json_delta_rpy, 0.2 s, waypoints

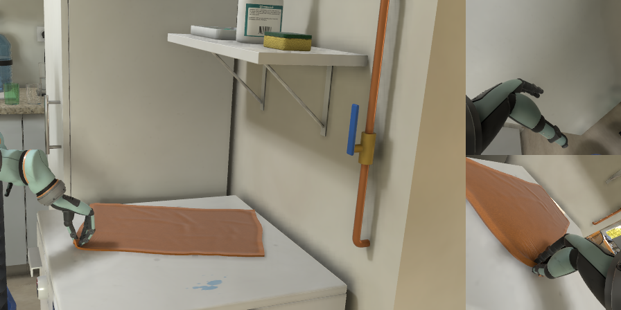R 325 -441 867, 4 -1 -100, 97 -22 4, 0, tips 13 30 105, 18 42 105, 2 42 105. L 235 239 762, 0 0 -100, -100 0 0, 81, tips 13 10 103, 18 -89 104, 3 -89 105. Camera 156 -1658 1390, 39 89 -25, 92 -39 6

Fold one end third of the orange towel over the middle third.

{"right": {"position": {"x": 8.4, "y": -3.6, "z": 21.4}, "rotation": {"roll": 0.0, "pitch": 0.5, "yaw": -0.5}, "thumb": {"thumb_x": 3.8, "thumb_y": 35.1, "thumb_z": -18.8}, "index": {"index_x": -3.2, "index_y": -21.7, "index_z": -12.2}, "middle": {"middle_x": 1.9, "middle_y": -10.1, "middle_z": -6.2}}, "left": {"position": {"x": 0.2, "y": -0.3, "z": 0.1}}}
